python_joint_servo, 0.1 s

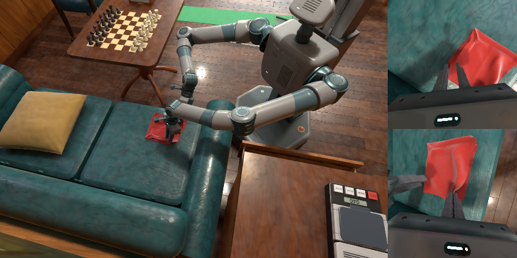R joints 70 49 -82 118 -126 70 119, 630 -193 494, 44 19 -88, -63 -63 -46, 2. L joints 91 -7 -109 55 88 -67 62, 752 -114 496, 26 -1 -96, -6 -100 0, 24. Torso joints 318. Camera 885 471 1604, -22 -44 -87, -85 52 -5
right.servo_j([1.217, 0.857, -1.423, 2.064, -2.204, 1.219, 2.084])
right.gripper.move(0.002)
left.servo_j([1.588, -0.117, -1.900, 0.968, 1.529, -1.174, 1.080])
left.gripper.move(0.024)
torso.move(0.318)

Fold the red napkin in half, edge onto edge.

right.gripper.move(0.000)
left.servo_j([1.584, -0.108, -1.906, 0.997, 1.518, -1.166, 1.104])
